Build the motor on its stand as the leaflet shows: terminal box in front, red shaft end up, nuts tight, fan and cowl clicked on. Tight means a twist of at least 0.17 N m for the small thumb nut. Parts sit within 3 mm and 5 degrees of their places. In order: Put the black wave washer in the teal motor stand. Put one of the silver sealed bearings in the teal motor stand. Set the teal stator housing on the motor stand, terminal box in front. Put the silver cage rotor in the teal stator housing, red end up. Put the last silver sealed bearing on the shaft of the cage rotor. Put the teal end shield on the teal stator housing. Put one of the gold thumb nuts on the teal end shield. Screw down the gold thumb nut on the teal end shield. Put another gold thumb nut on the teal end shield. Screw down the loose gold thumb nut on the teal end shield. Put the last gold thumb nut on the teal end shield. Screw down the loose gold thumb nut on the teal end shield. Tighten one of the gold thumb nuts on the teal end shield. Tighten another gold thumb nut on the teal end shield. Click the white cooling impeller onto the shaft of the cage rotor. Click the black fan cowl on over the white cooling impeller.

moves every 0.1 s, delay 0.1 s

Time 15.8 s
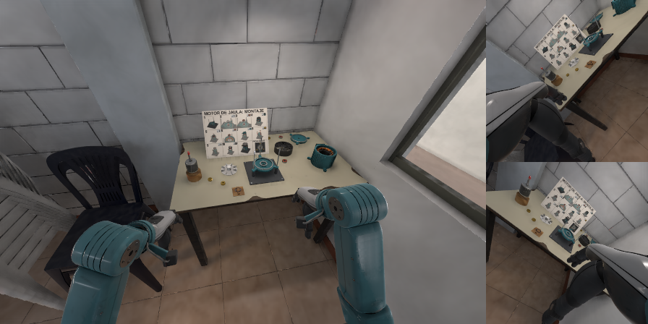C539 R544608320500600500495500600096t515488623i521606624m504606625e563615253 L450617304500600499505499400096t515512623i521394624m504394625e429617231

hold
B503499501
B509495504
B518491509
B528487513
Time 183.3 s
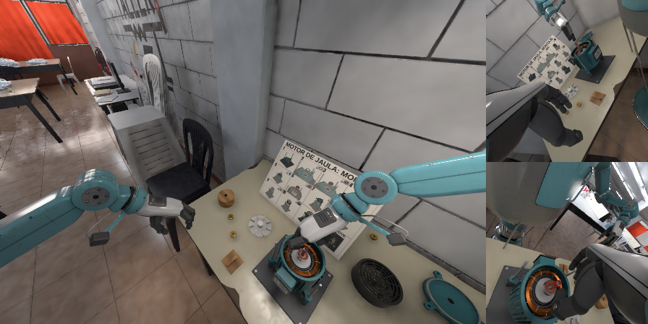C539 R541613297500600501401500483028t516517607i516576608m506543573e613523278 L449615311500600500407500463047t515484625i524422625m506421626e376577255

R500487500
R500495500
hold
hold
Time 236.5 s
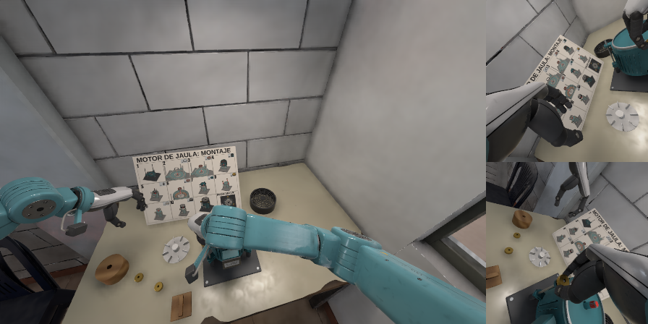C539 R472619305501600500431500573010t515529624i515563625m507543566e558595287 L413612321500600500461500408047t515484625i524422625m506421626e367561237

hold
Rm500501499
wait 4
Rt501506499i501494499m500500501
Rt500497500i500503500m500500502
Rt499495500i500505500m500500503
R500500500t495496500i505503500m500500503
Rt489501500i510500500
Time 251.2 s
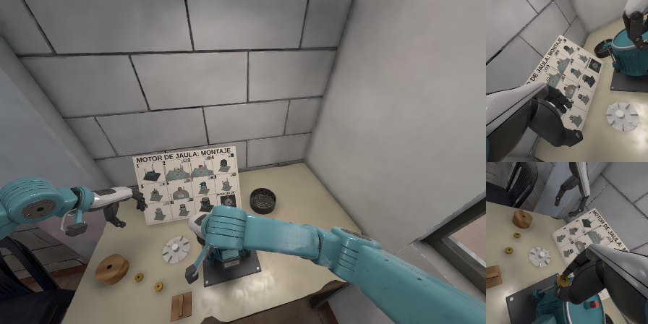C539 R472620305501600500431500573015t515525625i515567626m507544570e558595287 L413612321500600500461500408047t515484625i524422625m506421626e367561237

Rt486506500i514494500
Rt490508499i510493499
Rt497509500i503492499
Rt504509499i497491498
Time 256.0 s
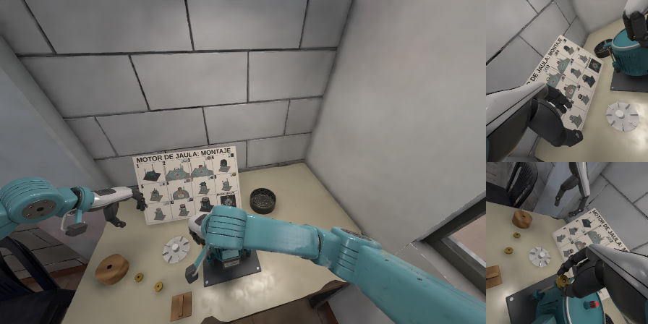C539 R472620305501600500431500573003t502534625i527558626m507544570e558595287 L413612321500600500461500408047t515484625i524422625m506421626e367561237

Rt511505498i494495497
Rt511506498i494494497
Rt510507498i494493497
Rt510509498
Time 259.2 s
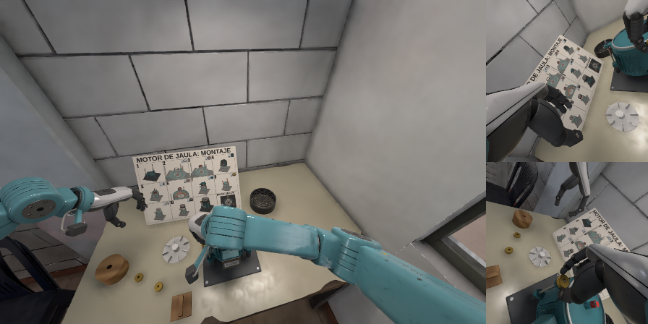C539 R472620305501600500431500573013t504527625i526566626m507544570e558595287 L413612321500600500461500408047t515484625i524422625m506421626e367561237

Rt500509500i500492499
Rt507510499i495490498
Rt508509499i494491498
Rt508505499i495494498
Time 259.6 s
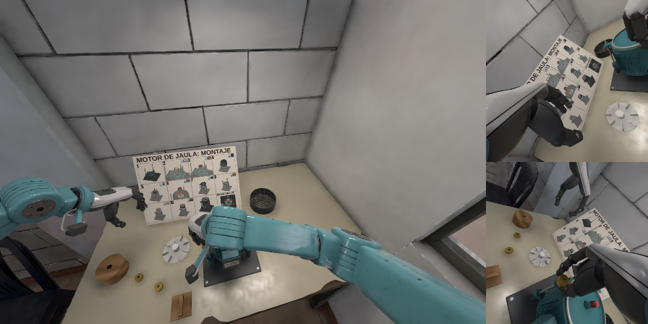C539 R472620305501600500431500573001t501535625i529557625m507544570e558595287 L413612321500600500461500408047t515484625i524422625m506421626e367561237

Rt508505499
Rt509505499i496495497
Rt510505498i495495497
Rt511506498i494495497
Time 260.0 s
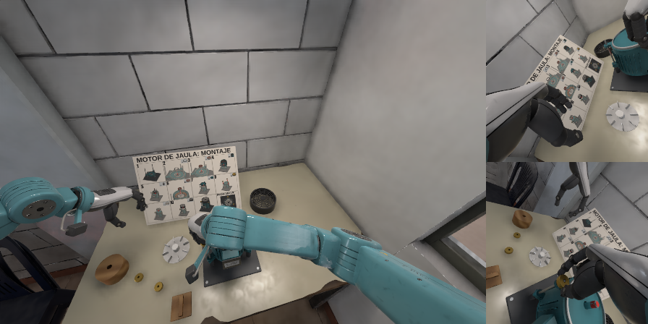C539 R472620305501600500431500573004t504533624i526559625m507544570e558595287 L413612321500600500461500408047t515484625i524422625m506421626e367561237

Rt511506498i494494498
Rt510508498i494493498
Rt509509498i495492498
Rt507509498
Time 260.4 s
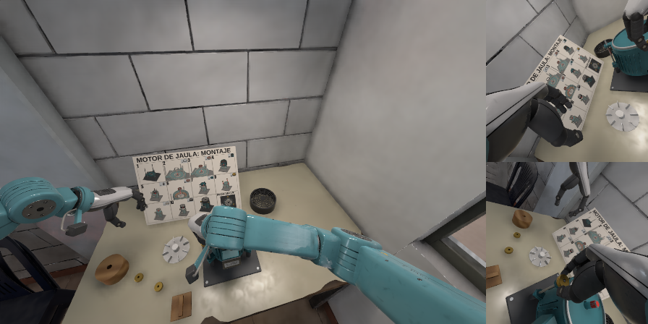C539 R472620305501600500431500573010t512529625i518563626m507544570e558595287 L413612321500600500461500408047t515484625i524422625m506421626e367561237

Rt502498500i498502500
Rt501495500i500504500
Rt499496500i501504500
Rt494498500i506502500
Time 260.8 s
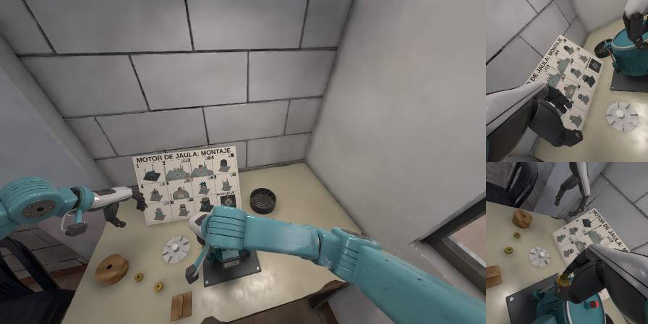C539 R472620305501600500431500573014t515526625i515566626m507544570e558595287 L413612321500600500461500408047t515484625i524422625m506421626e367561237

Rt488502500i511498500
Rt486506499i514494499
Rt490508499i510493499
Rt497508499i503492499
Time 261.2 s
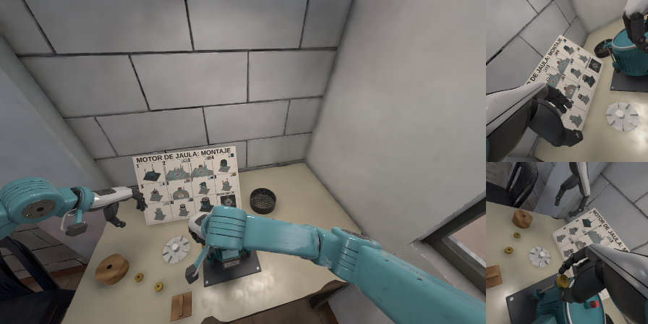C539 R472620305501600500431500573011t502528624i529564626m507544570e558595287 L413612321500600500461500408047t515484625i524422625m506421626e367561237

Rt504509500i496491499
Rt508510500i494490498
Rt508506500i495494498
Rt508505500
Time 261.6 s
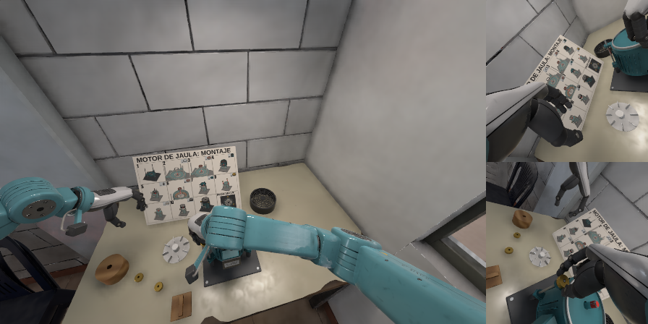C539 R472620305501600500431500573002t502534625i528557625m507544570e558595287 L413612321500600500461500408047t515484625i524422625m506421626e367561237

Rt508505499i495495498
Rt509505499i495495498
Rt510505498i494495497
Rt511506498i494494497
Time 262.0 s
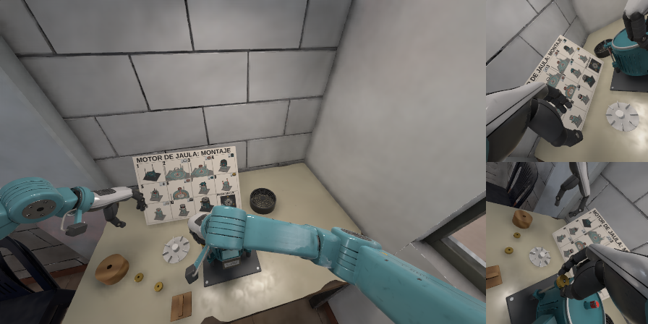C539 R472620305501600500431500573005t504532625i524560626m507544570e558595287 L413612321500600500461500408047t515484625i524422625m506421626e367561237

Rt511507498i495493498
Rt510508498i495492498
hold
Rt503499499i497501499
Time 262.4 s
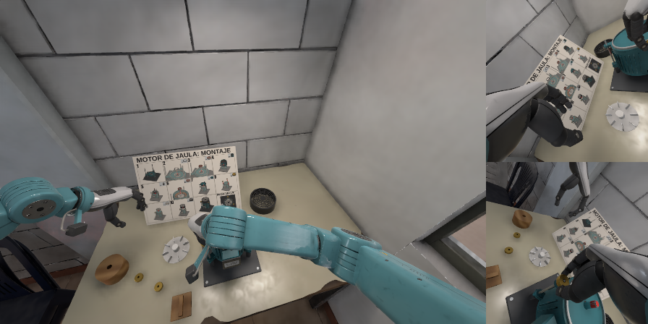C539 R472620305501600500431500573010t513529625i517563626m507544570e558595287 L413612321500600500461500408047t515484625i524422625m506421626e367561237

Rt501496499i499504499
Rt500496500i500505500
Rt497497500i504503500
Rt491501500i510499500
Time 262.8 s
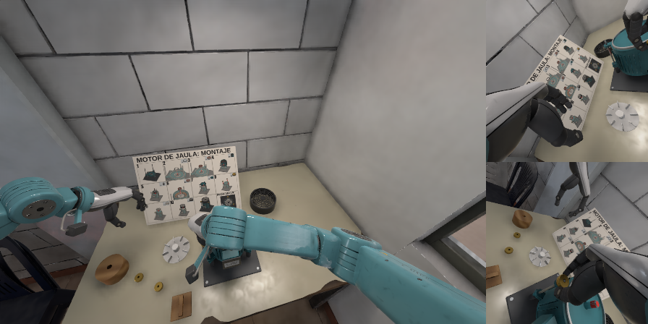C539 R472620305501600500431500573016t514525624i515567625m507544570e558595287 L413612321500600500461500408047t515484625i524422625m506421626e367561237

Rt486505500i513495500
Rt487507500i512493500
Rt494508500i506493500
Rt502509500i499492499
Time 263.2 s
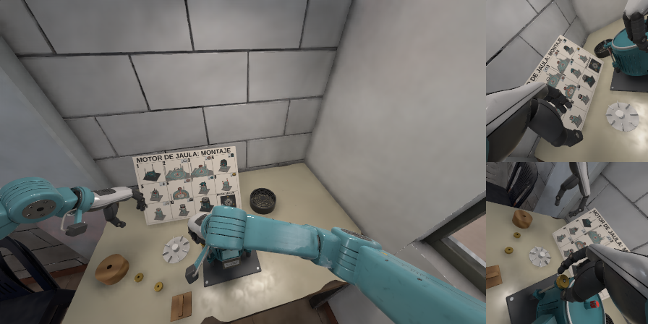C539 R472620305501600500431500573009t500530624i530562626m507544570e558595287 L413612321500600500461500408047t515484625i524422625m506421626e367561237

Rt507510499i494490498
Rt509507500
hold
Rt508505500i496494498
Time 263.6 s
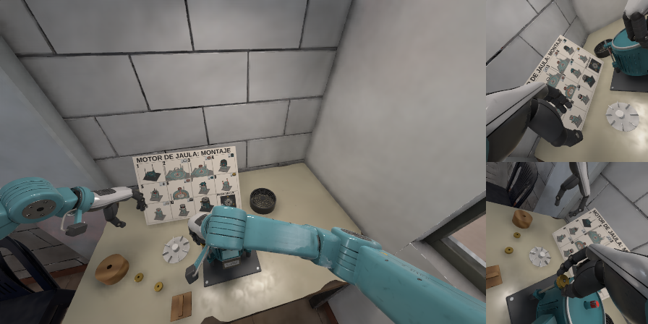C539 R472620305501600500431500573002t502534625i528558626m507544570e558595287 L413612321500600500461500408047t515484625i524422625m506421626e367561237

Rt509505499i495495498
Rt510505498i494495497
Rt511506498i494495497
Rt511507498i494494497
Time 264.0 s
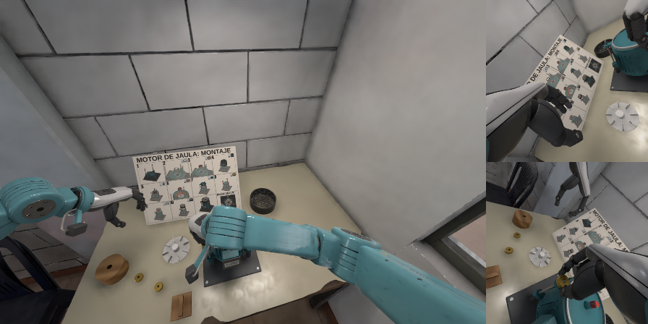C539 R472620305501600500431500573006t506531625i524561626m507544570e558595287 L413612321500600500461500408047t515484625i524422625m506421626e367561237

Rt510508498i494493498
Rt509509497
Rt505500500i497500500
Rt502498499i499502499
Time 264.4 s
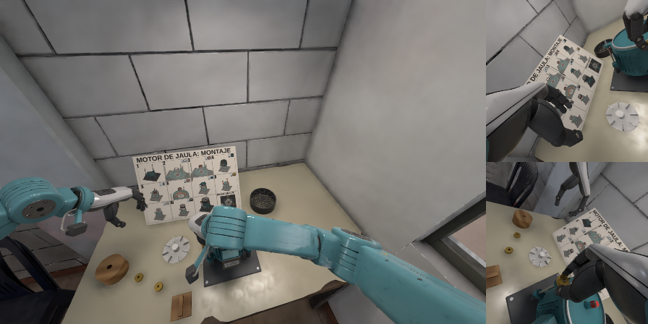C539 R472620305501600500431500573010t514529625i516564626m507544570e558595287 L413612321500600500461500408047t515484625i524422625m506421626e367561237

Rt501496499i499504499
Rt499497500i502503500
Rt493499500i507501500
Rt487503500i512497500
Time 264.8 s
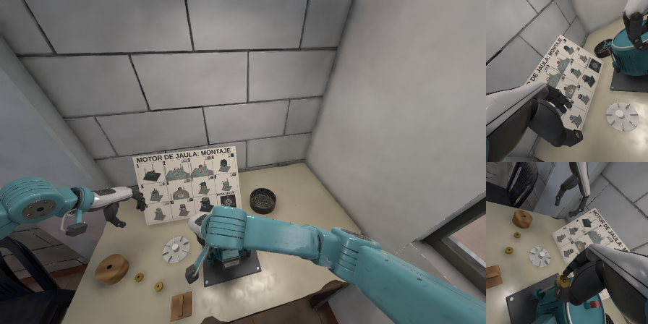C539 R472620305501600500431500573016t514525624i517567625m507544570e558595287 L413612321500600500461500408047t515484625i524422625m506421626e367561237

Rt486507500i513494500
Rt491508500i509493500
Rt499508500i502492499
Rt505510499i495491498
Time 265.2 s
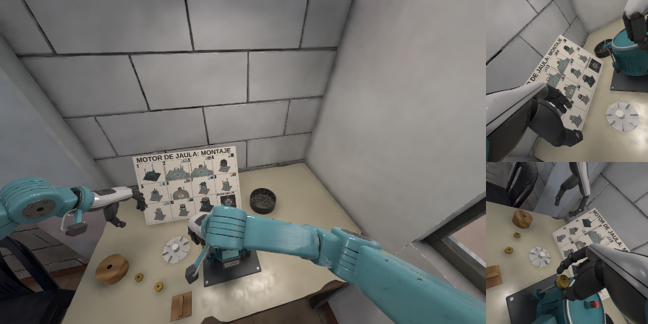C539 R472620305501600500431500573006t499531625i531561626m507544570e558595287 L413612321500600500461500408047t515484625i524422625m506421626e367561237

Rt508510499i494490498
Rt508506500i495494499
Ri496494498
Rt508505499i495495497
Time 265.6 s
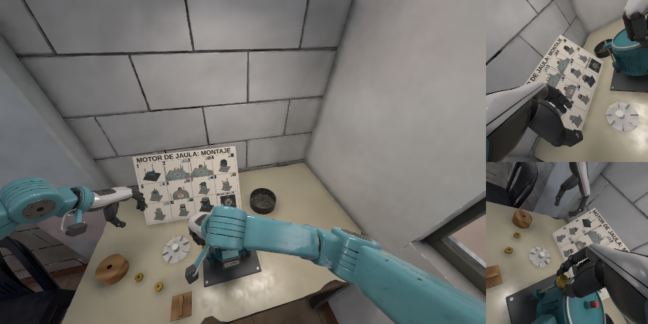C539 R472620305501600500431500573002t502534625i527558626m507544570e558595287 L413612321500600500461500408047t515484625i524422625m506421626e367561237

Rt510505498i495495497
Rt510505498i494495497
Rt511506498i494494498
Rt510507498i494493498
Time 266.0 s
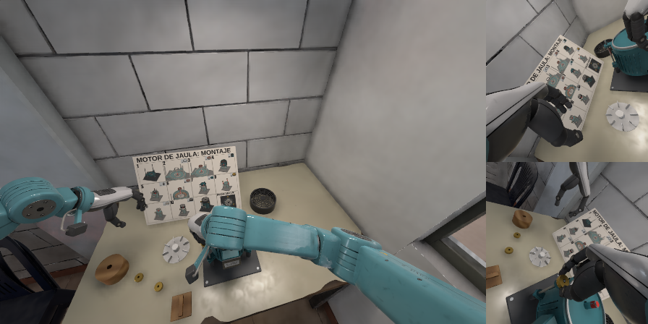C539 R472620305501600500431500573007t507531624i522561625m507544570e558595287 L413612321500600500461500408047t515484625i524422625m506421626e367561237

Rt510509498
Ri497491497
Rt504499500i498501500
Rt501496499i499504499
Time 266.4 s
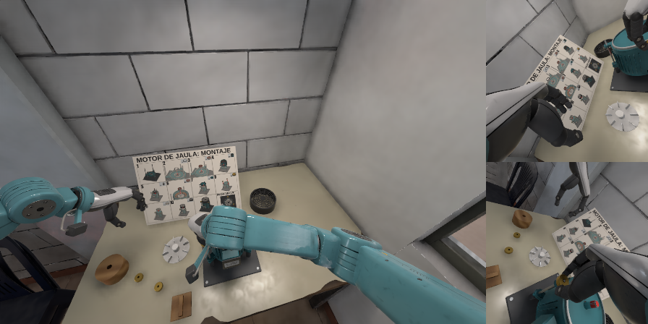C539 R472620305501600500431500573010t514529625i516563626m507544570e558595287 L413612321500600500461500408047t515484625i524422625m506421626e367561237

Rt500496499i501504499
Rt495498500i505503500
Rt489501500i510499500
Rt486505500i513495500
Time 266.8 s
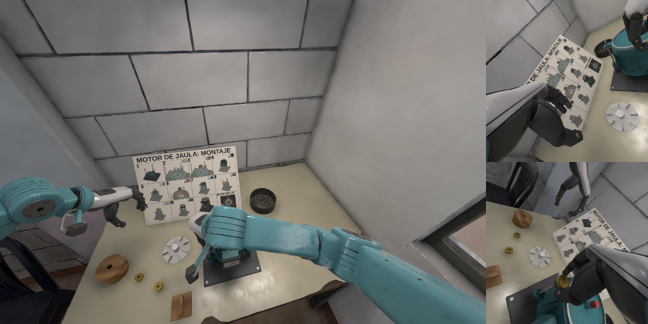C539 R472620305501600500431500573016t512525624i519568625m507544570e558595287 L413612321500600500461500408047t515484625i524422625m506421626e367561237

Rt488507500i511493500
Rt495508500i504493500
Rt503510500i498491499
Rt508511499i494490498
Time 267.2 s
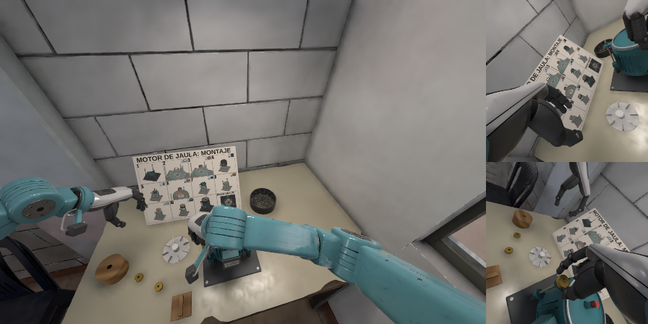C539 R472620305501600500431500573005t499532625i530560625m507544570e558595287 L413612321500600500461500408047t515484625i524422625m506421626e367561237

Rt509506499
Ri496494498
Rt508505499i496494498
Rt509505499i495495497
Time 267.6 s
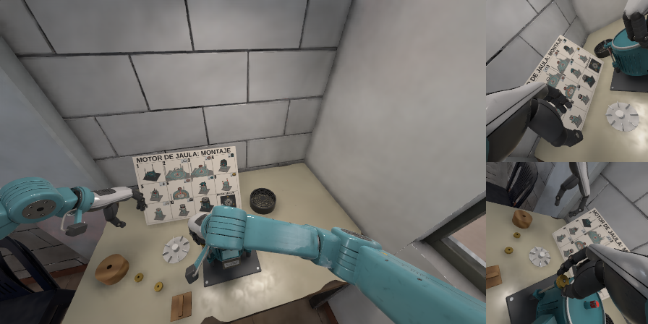C539 R472620305501600500431500573002t503534624i527558626m507544570e558595287 L413612321500600500461500408047t515484625i524422625m506421626e367561237

Rt510505499i494495498
Rt511506498i494495497
Rt511507498i494494497
Rt510508497i494493497
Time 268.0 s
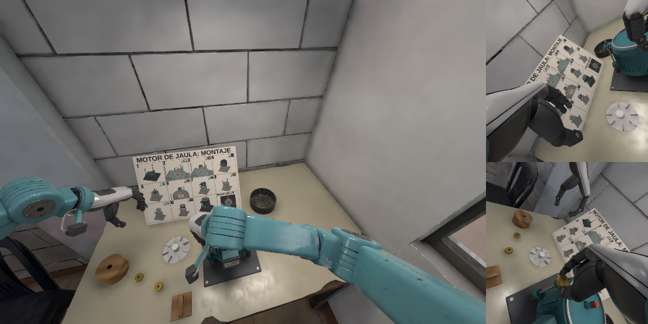C539 R472620305501600500431500573008t508530625i521562626m507544570e558595287 L413612321500600500461500408047t515484625i524422625m506421626e367561237

Rt509509498
Rt504500500i497500500
Rt501497500i499503500
Rt501496500i500505500
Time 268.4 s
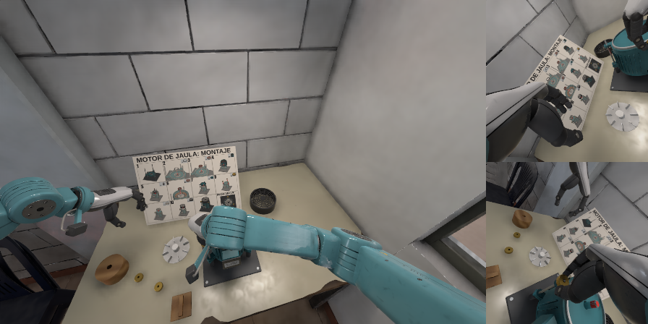C539 R472620305501600500431500573011t514528625i515564626m507544570e558595287 L413612321500600500461500408047t515484625i524422625m506421626e367561237

Rt498497500i503503500
R500501500t492500500i508500500
Rt487504500i513496500
Rt486507500i513493500
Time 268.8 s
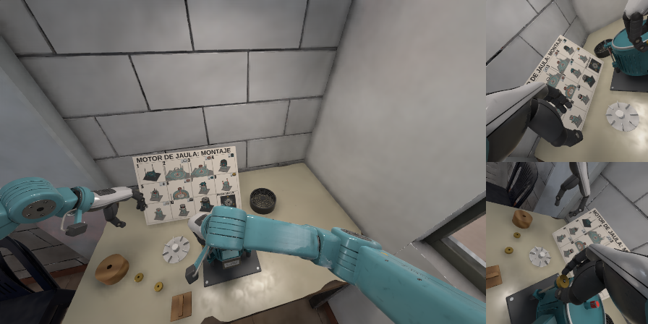C539 R472620305501600500431500573015t510525625i521567626m507544570e558595287 L413612321500600500461500408047t515484625i524422625m506421626e367561237

Rt492508500i507493500
Rt500509499i500492499
Rt507510499i495490498
Rt508510499i495491498
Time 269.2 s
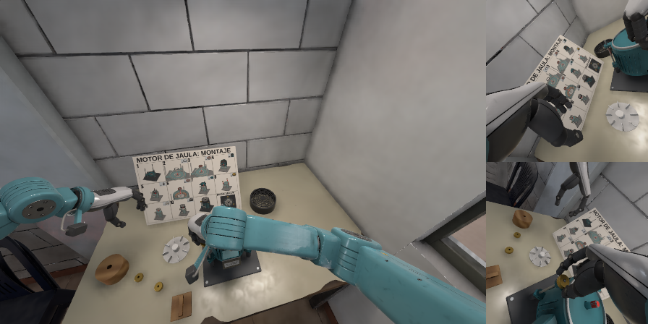C539 R472620305501600500431500573002t501534625i529558625m507544570e558595287 L413612321500600500461500408047t515484625i524422625m506421626e367561237

Rt508505499i496494498
Rt508505499i495494498
Rt509505499i495495498
Rt509505499i494495498
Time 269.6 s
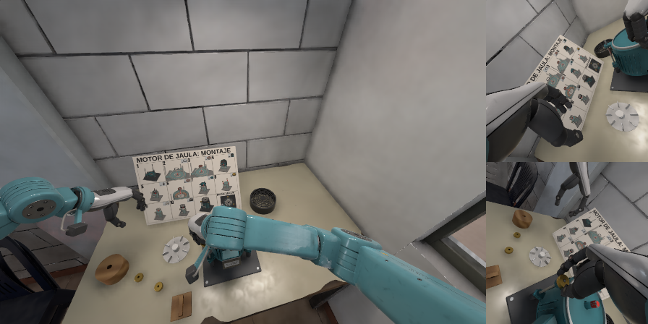C539 R472620305501600500431500573003t503533624i527558626m507544570e558595287 L413612321500600500461500408047t515484625i524422625m506421626e367561237

Rt510506498i494495497
Rt511506498i494494497
Rt511508498i495493497
Ri496492498
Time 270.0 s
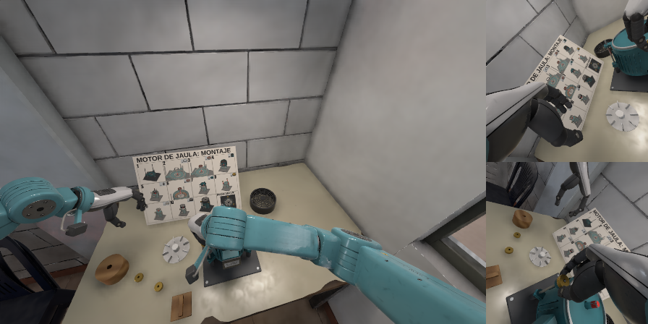C539 R472620305501600500431500573009t509529625i520563626m507544570e558595287 L413612321500600500461500408047t515484625i524422625m506421626e367561237

Rt507510497
Rt503498499i498502499
Rt501495499i499504499
Rt499496500i500504500
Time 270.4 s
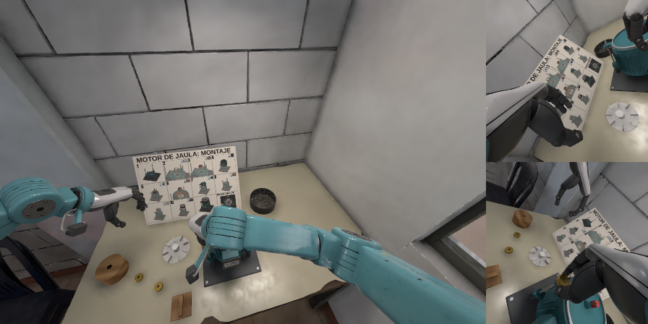C539 R472620305501600500431500573012t515528624i516565626m507544570e558595287 L413612321500600500461500408047t515484625i524422625m506421626e367561237

Rt494498500i505502500
Rt488502500i511498500
Rt486506500i514494500
Rt490508500i510493500
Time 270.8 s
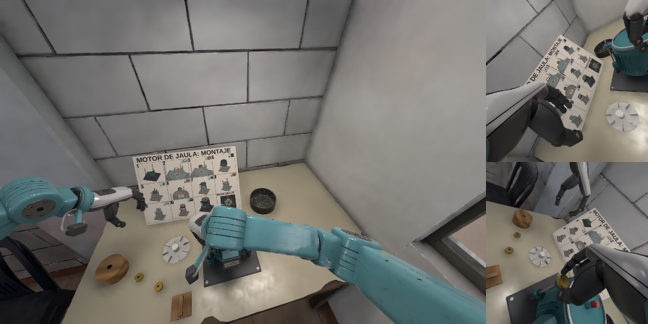C539 R472620305501600500431500573015t506526624i524566625m507544570e558595287 L413612321500600500461500408047t515484625i524422625m506421626e367561237

Rt497509500i503492499
Rt504510499i496491498
Rt507510499i494490498
Rt508506500i495494499
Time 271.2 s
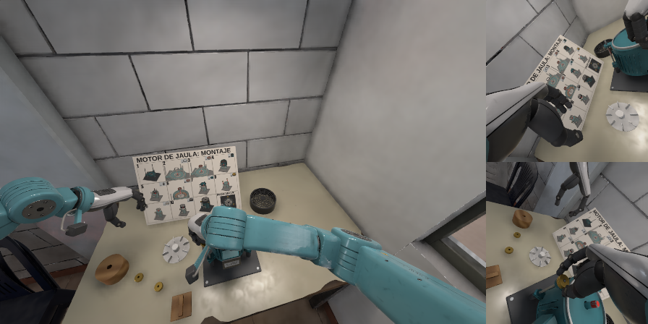C539 R472620305501600500431500573001t501535624i529558625m507544570e558595287 L413612321500600500461500408047t515484625i524422625m506421626e367561237

Rt508505500
Rt509505499i496495497
Rt509505498i495495497
Rt510505498i494495497
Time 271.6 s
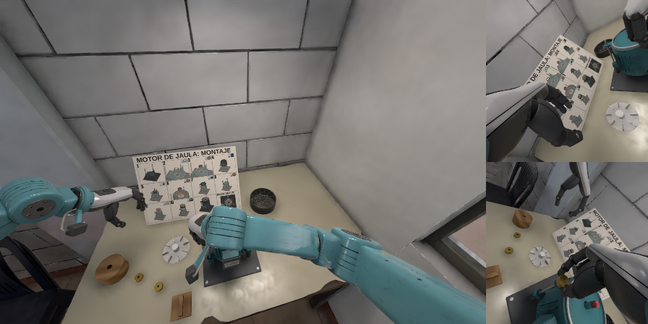C539 R472620305501600500431500573004t503533625i526559625m507544570e558595287 L413612321500600500461500408047t515484625i524422625m506421626e367561237

Rt511506498i494494498
Rt511507498i495493498
Rt510508498i495492498
hold
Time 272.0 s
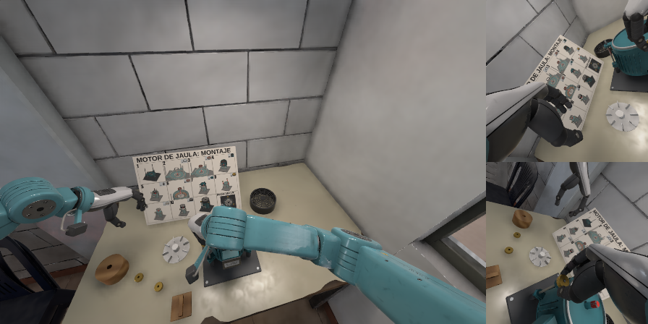C539 R472620305501600500431500573010t511529624i519563626m507544570e558595287 L413612321500600500461500408047t515484625i524422625m506421626e367561237

Rt503500500i497501500
Rt501497500i499504500
Rt500496499i500504499
Rt497497499i504503499
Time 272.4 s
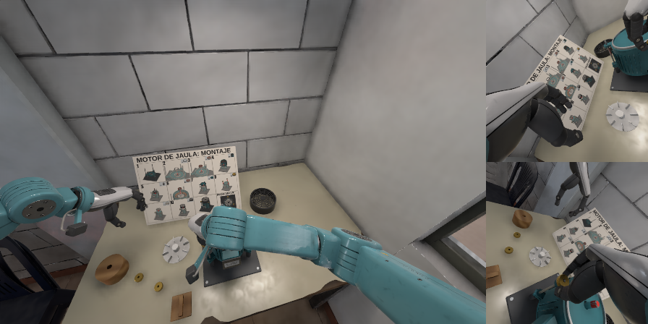C539 R472620305501600500431500573013t514527625i515566626m507544570e558595287 L413612321500600500461500408047t515484625i524422625m506421626e367561237

Rt491500500i510500500
Rt486505500i513496500
Rt487507500i512493500
Rt494508500i506492500
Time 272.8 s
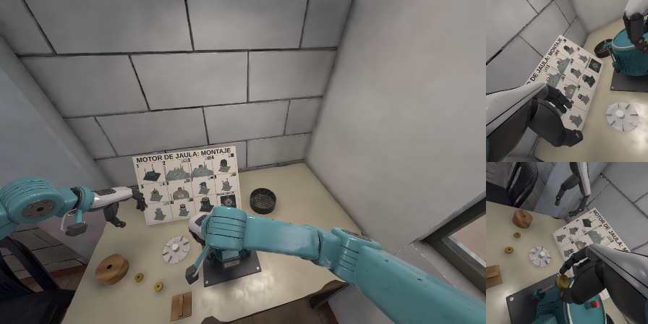C539 R472620305501600500431500573012t503527624i527565626m507544570e558595287 L413612321500600500461500408047t515484625i524422625m506421626e367561237

Rt502509500i499491499
Rt507510500i494490498
Rt508507500
Rt508505499
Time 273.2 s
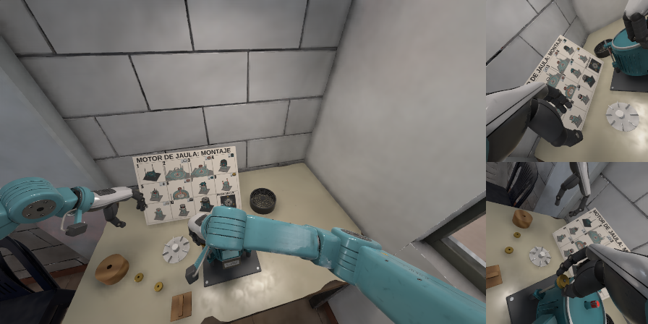C539 R472620305501600500431500573001t502535625i528557625m507544570e558595287 L413612321500600500461500408047t515484625i524422625m506421626e367561237

Rt508505499i496494498
Rt509505499i495495498
Rt510505498i494495497
Rt511506498i494495497
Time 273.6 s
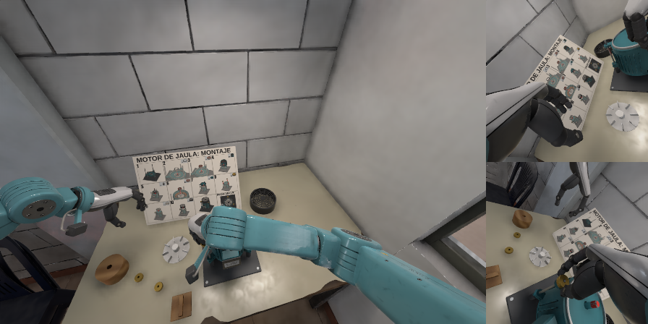C539 R472620305501600500431500573005t504532625i526559626m507544570e558595287 L413612321500600500461500408047t515484625i524422625m506421626e367561237

Rt511507498i494494497
Rt510508498i494493498
Rt509509498
Rt504500500i496500500
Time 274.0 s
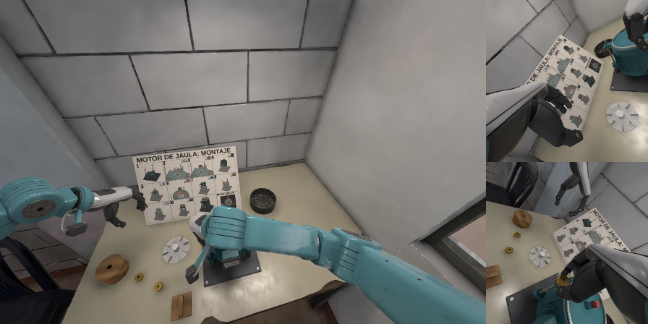C539 R472620305501600500431500573010t512529625i518563626m507544570e558595287 L413612321500600500461500408047t515484625i524422625m506421626e367561237

Rt502498499i498502499
Rt501496499i500504499
Rt499497500i502503500
Rt493499500i507501500
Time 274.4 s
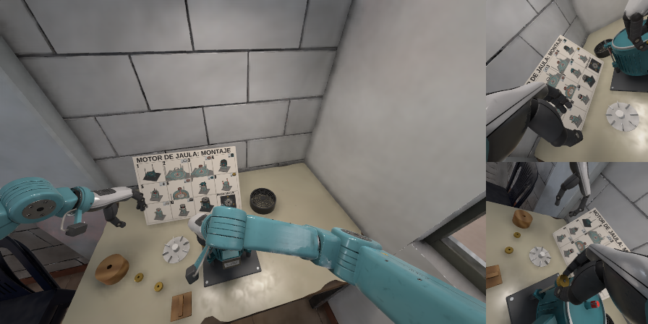C539 R472620305501600500431500573014t515526624i515566625m507544570e558595287 L413612321500600500461500408047t515484625i524422625m506421626e367561237

Rt487503500i512497500
Rt486507500i513494500
Rt491508500i509493500
Rt499508500i502492499
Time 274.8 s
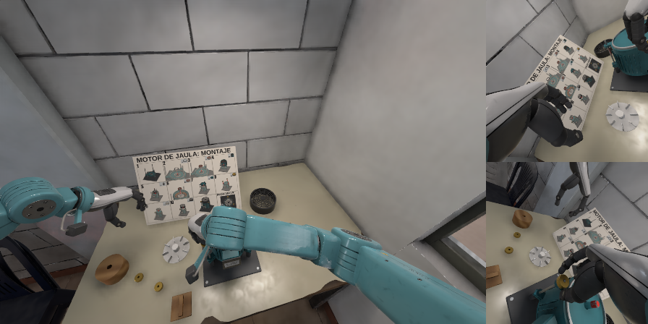C539 R472620305501600500431500573010t501529625i529563626m507544570e558595287 L413612321500600500461500408047t515484625i524422625m506421626e367561237

Rt505510499i496490498
Rt508510499i494490498
Rt508506500i495494499
hold
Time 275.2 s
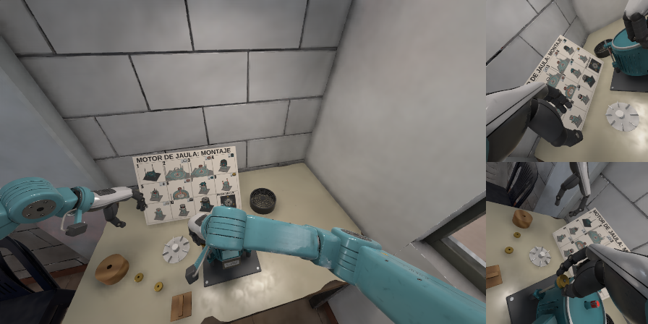C539 R472620305501600500431500573001t502535625i528557626m507544570e558595287 L413612321500600500461500408047t515484625i524422625m506421626e367561237

Rt508505499i495495497
Rt509505498i494495497
Rt511505498i494495497
Rt511506498i494494498
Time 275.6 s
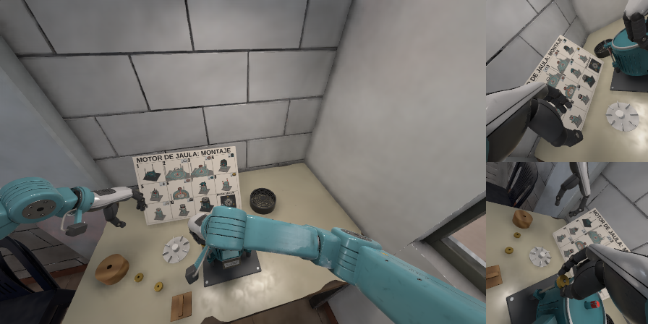C539 R472620305501600500431500573006t505532625i524560626m507544570e558595287 L413612321500600500461500408047t515484625i524422625m506421626e367561237

Rt511507498i495493498
Ri495492498
Rt508509497
Rt503499499i498501499
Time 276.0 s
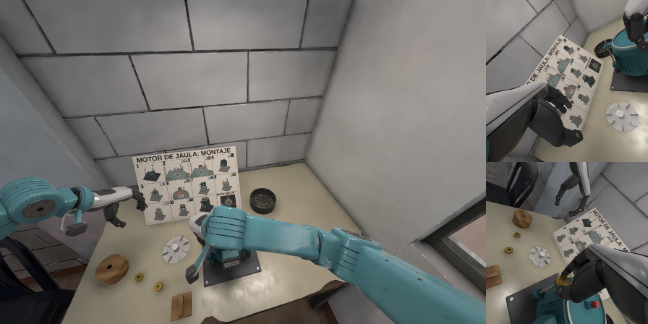C539 R472620305501600500431500573010t513529625i517563626m507544570e558595287 L413612321500600500461500408047t515484625i524422625m506421626e367561237

Rt501496499i499504499
Ri500505500
Rt495498500i505503500
Rt489501500i510499500
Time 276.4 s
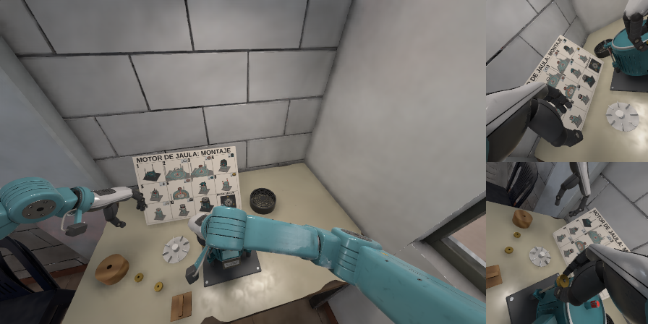C539 R472620305501600500431500573016t515525624i516567626m507544570e558595287 L413612321500600500461500408047t515484625i524422625m506421626e367561237

Rt486505501i514494500
Rt488507500i511493500
Rt495508500i504492499
Rt503510499i498491498
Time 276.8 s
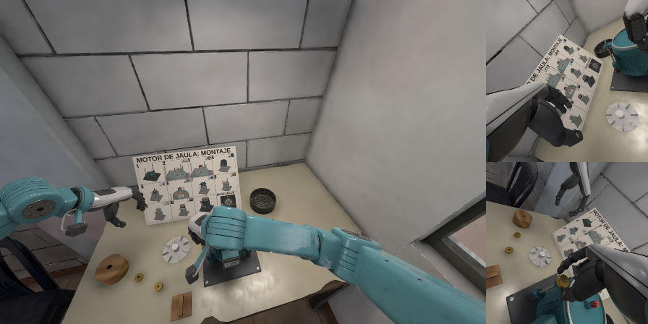C539 R472620305501600500431500573008t500530624i531562626m507544570e558595287 L413612321500600500461500408047t515484625i524422625m506421626e367561237

Rt507511499i494490498
Rt508506500i495493499
Rt508505500
Ri496495498
